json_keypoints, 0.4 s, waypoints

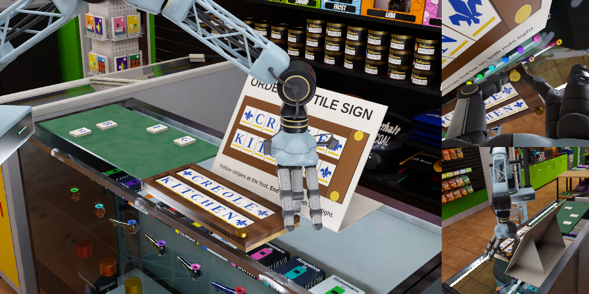R 881 -73 57, 0 -2 -100, 22 -97 2, 28, tips 0 -27 176, 30 114 166, 0 24 178, -30 116 164. Camera 817 -1238 678, -7 92 -39, 100 8 1
{"arm": {"points": [881.0, -70.0, 176.6, 875.5, -49.1, 56.1, 886.3, -96.3, 57.2], "thumb": [0.0, -27.4, 175.8], "index": [30.3, 113.8, 166.1], "middle": [0.0, 24.3, 177.8], "ring": [-30.3, 116.1, 164.2]}}

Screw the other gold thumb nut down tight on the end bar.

{"arm": {"points": [880.2, -71.7, 173.5, 860.8, -58.8, 53.3, 901.4, -86.0, 53.8], "thumb": [0.0, -27.9, 175.8], "index": [30.3, 120.2, 161.1], "middle": [0.0, 24.4, 177.8], "ring": [-30.3, 124.1, 157.2]}}
